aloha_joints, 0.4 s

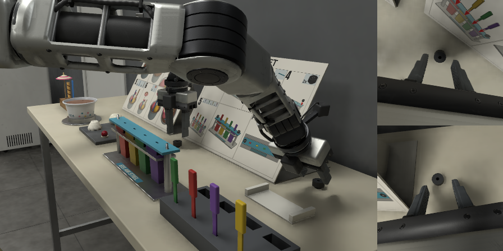R joints 88 40 -120 70 -114 23 46, 658 -279 43, 66 10 -74, 16 -99 0, 46. L joints 84 18 -102 53 -86 75 54, 577 148 48, 0 0 -100, 33 -94 0, 46. Torso joints 408. Base. Camera 12 -776 374, 53 80 -27, 84 -55 -1
[1.469, 0.306, -1.785, 0.920, -1.498, 1.316, 0.948, 0.42, 1.529, 0.694, -2.101, 1.215, -1.984, 0.394, 0.798, 0.42, 0.408, 0.000, 0.000, 0.000]

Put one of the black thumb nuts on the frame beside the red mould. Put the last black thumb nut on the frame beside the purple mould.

[1.422, 0.287, -1.793, 0.885, -1.512, 1.274, 0.937, 0.42, 1.469, 0.604, -2.095, 1.061, -1.867, 0.352, 0.689, 0.42, 0.408, 0.000, 0.000, 0.000]
